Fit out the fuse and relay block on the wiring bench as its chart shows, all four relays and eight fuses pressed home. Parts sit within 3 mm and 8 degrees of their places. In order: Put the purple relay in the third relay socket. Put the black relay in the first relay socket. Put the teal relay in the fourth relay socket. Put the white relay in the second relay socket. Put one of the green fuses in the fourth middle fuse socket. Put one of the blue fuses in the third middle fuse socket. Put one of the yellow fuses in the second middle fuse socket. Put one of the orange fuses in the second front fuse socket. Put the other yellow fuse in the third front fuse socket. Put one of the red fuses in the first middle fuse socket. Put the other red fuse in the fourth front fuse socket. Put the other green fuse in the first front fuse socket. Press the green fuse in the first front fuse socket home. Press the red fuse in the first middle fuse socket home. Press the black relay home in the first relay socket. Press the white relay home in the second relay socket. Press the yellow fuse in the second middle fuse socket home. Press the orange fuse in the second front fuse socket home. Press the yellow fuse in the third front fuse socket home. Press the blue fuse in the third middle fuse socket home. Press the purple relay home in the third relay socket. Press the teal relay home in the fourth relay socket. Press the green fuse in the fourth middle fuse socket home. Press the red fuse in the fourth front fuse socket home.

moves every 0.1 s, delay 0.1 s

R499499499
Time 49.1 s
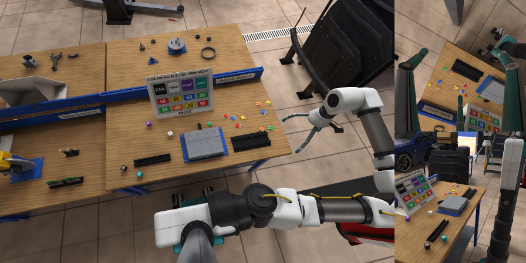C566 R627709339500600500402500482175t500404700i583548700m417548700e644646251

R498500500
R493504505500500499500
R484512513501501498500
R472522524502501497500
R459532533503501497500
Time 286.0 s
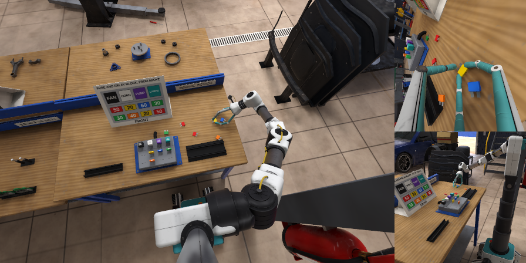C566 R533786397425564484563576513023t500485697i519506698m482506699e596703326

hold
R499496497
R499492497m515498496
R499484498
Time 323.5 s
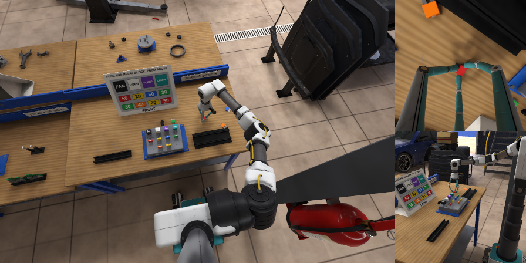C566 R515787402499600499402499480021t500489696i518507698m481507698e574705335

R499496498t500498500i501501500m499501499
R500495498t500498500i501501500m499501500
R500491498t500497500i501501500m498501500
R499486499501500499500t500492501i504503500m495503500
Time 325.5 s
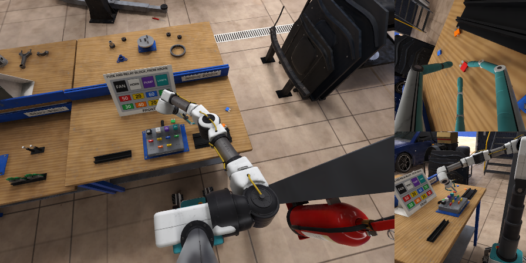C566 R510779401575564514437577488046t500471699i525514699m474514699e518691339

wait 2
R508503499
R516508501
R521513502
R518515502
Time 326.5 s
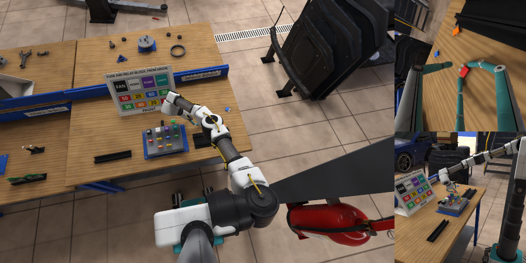C566 R517785402575564514437576488044t500471699i525513699m475513699e521694339

R500504499t500502500i496500500m504501500
Rt500505498i491498497m508498498
R501503498t500508497i486496496m513496497
Rt500510497i484495495m515496496
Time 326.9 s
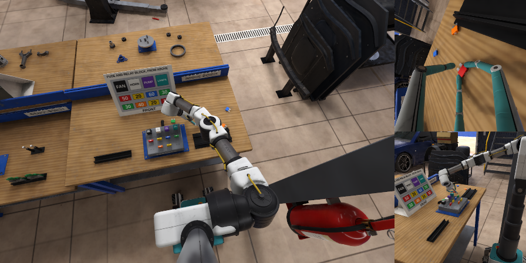C566 R516786403575564515437577488028t500479699i519507698m481507698e519695338

hold
hold
R501497498
R501492499
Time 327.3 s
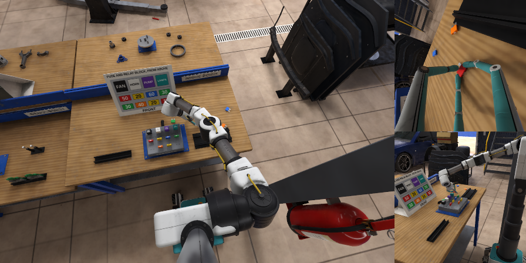C566 R517787402575564515437576488019t500489696i518504698m481504698e519695338

R501484499i486498496
R500477499
R500471499
R500471498
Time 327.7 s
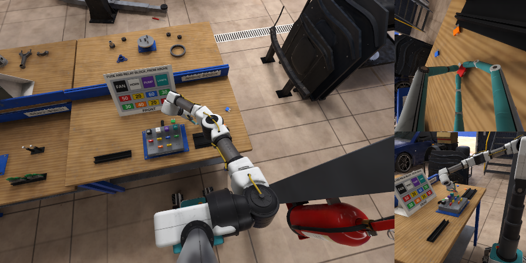C566 R517784402575565515437576488020t500489696i518504698m481505698e522694339

R500477498
hold
hold
hold
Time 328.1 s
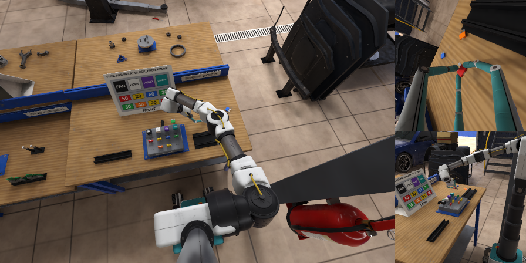C566 R517776402575565515437576488020t500489696i518504698m481505698e527690342

hold
hold
hold
R497492495497496500500
R495487492493492501500e510487507
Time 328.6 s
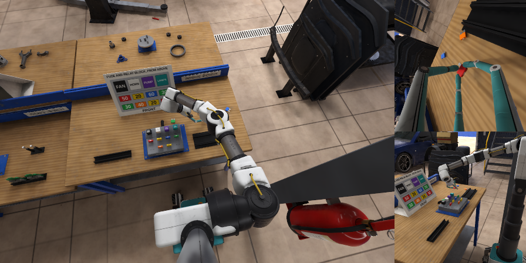C566 R517776402575564514437576487020t500489696i518504698m481505698e527690342

R493484487486484501500
R492485484480478501500
R490487481475470501500
R489488480473466500500
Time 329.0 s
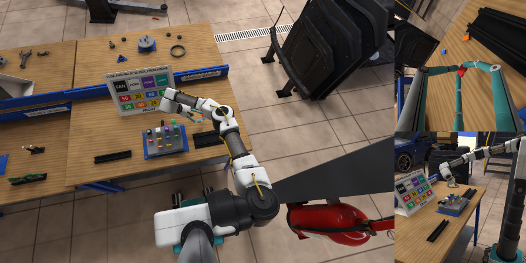C566 R514772399571568518441572464020t500489696i518504698m481505698e532685345

R488489479472462499500
R487491478472461499500
R486492478473460498500
R486493478474459497500
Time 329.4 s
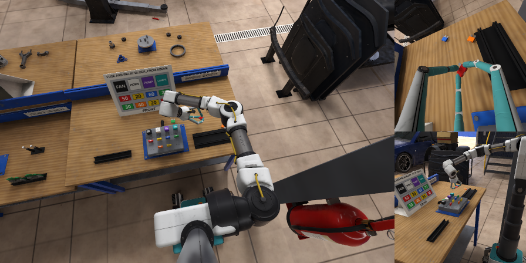C566 R510769393562574525466554423020t500489696i518504698m481505698e541680348

R486494478476459496500
R486494478477458495500
R486495478479457494500
R486495478480456494500
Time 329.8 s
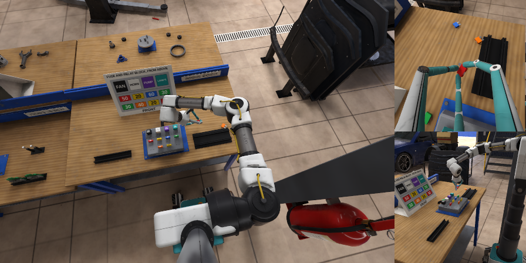C566 R504768386553579531510530405020t500489696i518504698m481505698e547676349

R486495478482456493500
R487495478483456492500
R486495478484455491500
R486496478486455490500
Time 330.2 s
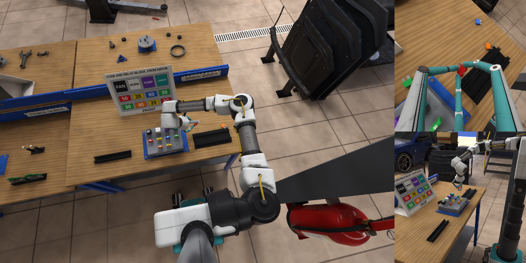C566 R499767380541583538558509419020t500489696i518504698m481505698e550671350

R486496478487455490500
R487497477489454489500
R487497477490454488500e506488501
R487498477492454487500
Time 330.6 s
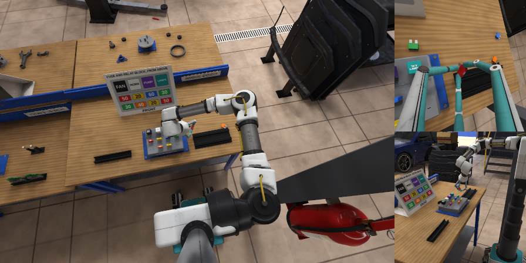C566 R494766374529584545591490459020t500489696i518504698m481505698e552665351

R486497479494454486500
R486498479495454486500
R486498478497454485500
R486499477498455484500
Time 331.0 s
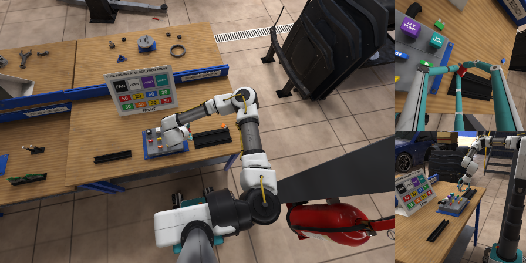C566 R489766368517584551596474511020t500489696i518504698m481505698e551661351

R486499477500455483500
R486500478501455482500
R487499478503455482500
R487500478504456481500e475477497
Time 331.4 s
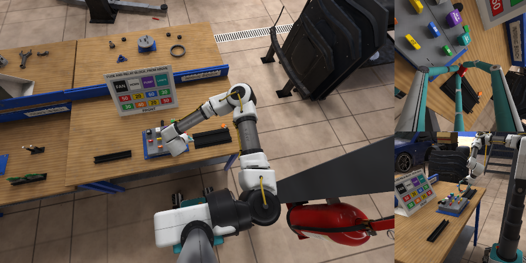C566 R484766361505582557571457555020t500489696i518504698m481505698e546655351

R487500478506456481500e469477495
R487501479507457480500
R487502480508459480500
R487502481509463481500
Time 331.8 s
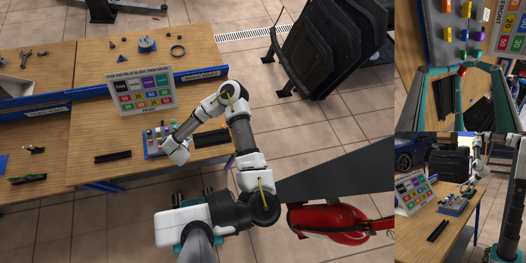C566 R479766356493579561532443576019t500489696i518504698m481505698e537648350

R486503480508471485500
R486504480506480489500
R490507485504489494500
R495509491
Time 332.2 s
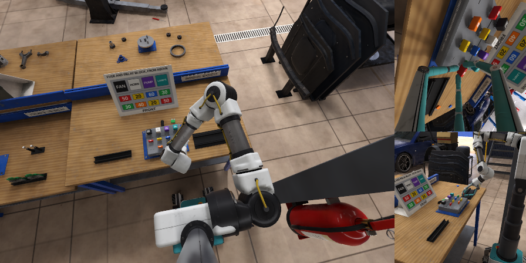C566 R474767349484575565490434574019t500489696i518504698m481505698e525645347

R498509497
R500506499
R500504500
R499501499
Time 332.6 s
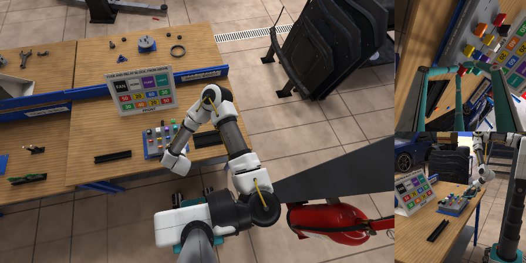C566 R473770348483574565488433573019t500489696i518504698m481505698e521648346

R499500499
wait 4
R500500498500500499500
R500501498
R500503498
